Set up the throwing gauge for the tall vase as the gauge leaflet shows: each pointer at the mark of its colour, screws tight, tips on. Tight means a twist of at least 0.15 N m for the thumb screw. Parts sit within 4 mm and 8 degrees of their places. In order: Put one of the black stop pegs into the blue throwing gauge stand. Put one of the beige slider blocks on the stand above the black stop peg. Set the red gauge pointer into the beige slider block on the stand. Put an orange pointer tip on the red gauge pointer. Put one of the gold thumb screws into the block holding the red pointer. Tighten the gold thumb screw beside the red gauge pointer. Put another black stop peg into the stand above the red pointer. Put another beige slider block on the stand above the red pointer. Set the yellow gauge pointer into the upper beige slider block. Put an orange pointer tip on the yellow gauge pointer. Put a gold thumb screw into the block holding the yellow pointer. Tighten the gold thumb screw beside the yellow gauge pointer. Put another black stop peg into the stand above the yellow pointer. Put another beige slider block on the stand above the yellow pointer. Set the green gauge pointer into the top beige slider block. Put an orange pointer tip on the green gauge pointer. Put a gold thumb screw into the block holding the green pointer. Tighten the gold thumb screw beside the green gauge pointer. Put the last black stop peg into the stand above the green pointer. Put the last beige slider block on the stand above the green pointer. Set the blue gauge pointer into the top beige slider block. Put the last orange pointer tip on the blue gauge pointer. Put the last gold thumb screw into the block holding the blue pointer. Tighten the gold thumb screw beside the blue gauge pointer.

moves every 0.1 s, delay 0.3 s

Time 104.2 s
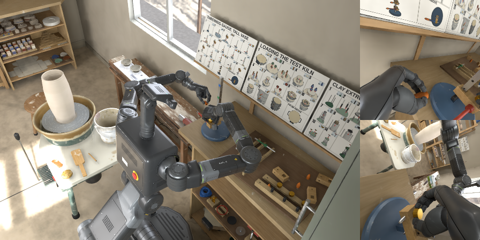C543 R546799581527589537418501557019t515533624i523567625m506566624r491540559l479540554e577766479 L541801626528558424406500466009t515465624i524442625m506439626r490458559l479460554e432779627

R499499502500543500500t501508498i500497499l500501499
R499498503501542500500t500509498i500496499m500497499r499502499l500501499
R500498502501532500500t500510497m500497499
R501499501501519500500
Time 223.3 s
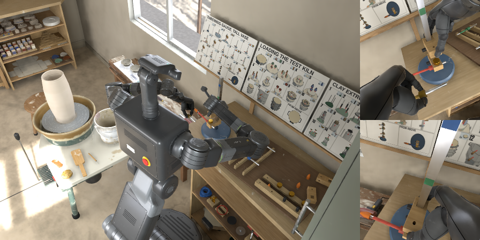C543 R551786584478591536586501551073t515504625i524591625m506591625r490543556l478542551e584750487 L514792585512595472419493442004t515466624i515439625m507455563r490457556l478458551e412760599

R500497498t500498500i500501500m500501500 L524490535502503498500
R502492496t500498500i500502500m500502500 L527490528502503497500
R504485493t500494500i500505500m500505500r500499501l500499501 L526492515
R507480490500499500500t500492500i500508500m500508500r500500503 L522494502502501498500
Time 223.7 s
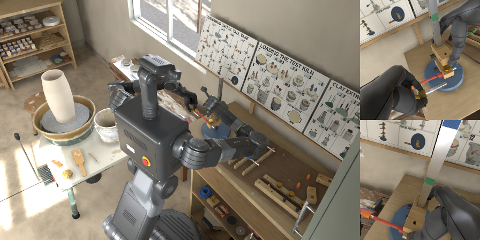C543 R551786584478591536586501551077t515502624i524594625m507594625r490543556l478542551e584751487 L520789596512596474416496445004t515466624i516439625m507455563r490457556l478458551e416759601

R515481486499497504500t500493500i500505500m500505500r500499504l501498505e512487484 L516497492
R525486484497495508500r500497505l501499504 L511498488
R538492487494494511500r500498506 L506499490
R545497492492493512500r500499505l500500502
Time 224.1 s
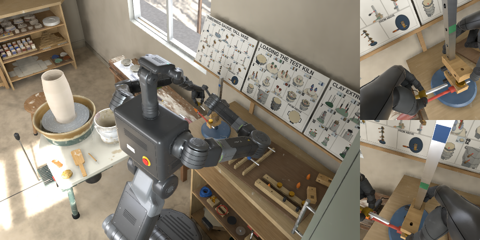C543 R552781582478591536586501552089t515496624i524600625m507599625r490542557l478541552e586748486 L530786604514596475415499448004t515466624i517439625m507455563r490457556l478458551e426760602

R543498499492493511500
R534497503493494509500l500500502
R518497503496497505500r500500501
R505498500l500500502
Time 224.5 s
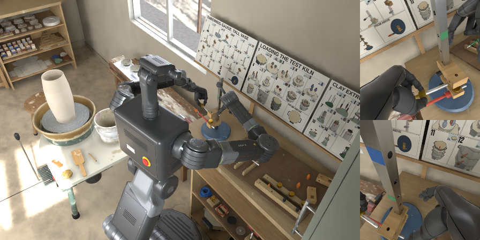C543 R566778577463589526580517558094t515492624i524601625m507601625r490540564l479540556e591744476 L533786601515596476415500448004t515466624i517439625m507455563r490457556l478458551e429761602

hold
hold
hold
R500500499 L502498497502497502500t502487496i501514495
